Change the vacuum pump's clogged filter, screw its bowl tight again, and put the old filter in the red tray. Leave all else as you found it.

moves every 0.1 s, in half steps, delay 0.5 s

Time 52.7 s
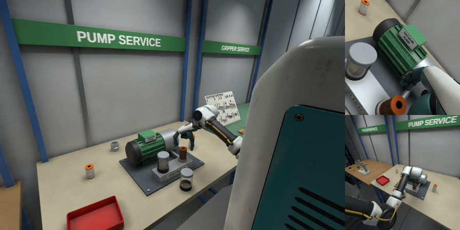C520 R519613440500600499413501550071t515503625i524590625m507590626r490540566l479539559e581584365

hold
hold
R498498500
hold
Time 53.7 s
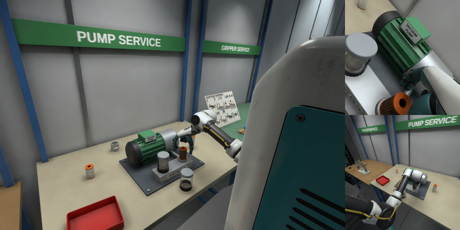C520 R518618442500600500413500550071t515503625i524590625m507590626r490540566l479539559e580585364

Rt500503500i500495500m500495500
Rt500504500i500495500m500495500
Ri500495500m500495500
Rt500504500i500495500m500494500
Rt500504500i500495500m500494500
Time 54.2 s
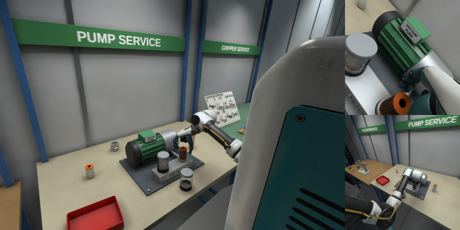C520 R518618442500600500413500550062t515507625i523584625m507584626r490540566l479539559e580585364

Rt500504500i500495500m500494500
Rt500504500i500495500m500494500
Rt500505500i500495500m500494500
Rt500505500i500495500m500494500
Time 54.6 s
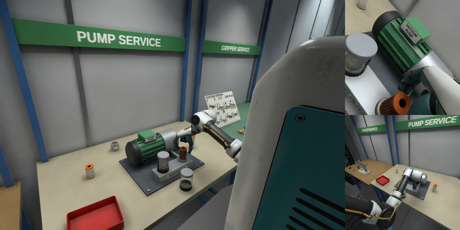C520 R518618442500600500413500550051t515511625i523577625m507577626r490540566l479539559e580585364

Rt500505500i500495500m500494500
Rt500505500i500495500m500500499
Rt500501500i500495500
Rt500506499i500498499m500495498
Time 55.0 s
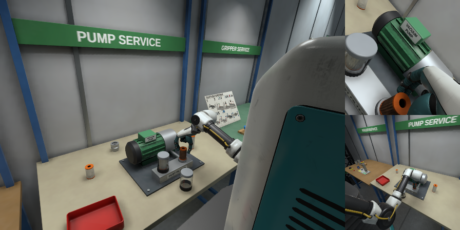C520 R518618442500600500413500550041t515515625i523572625m506571626r490540566l479539559e580585364

Rt501515497i499494498m499490498r500500498l500501498
Rt501516497i499493498r500500497l501500497
Rt501518496i499492498m499490497
R500494498t501519495i499491497r500500497l501500497
R500476498500502500500m500490496r500500497
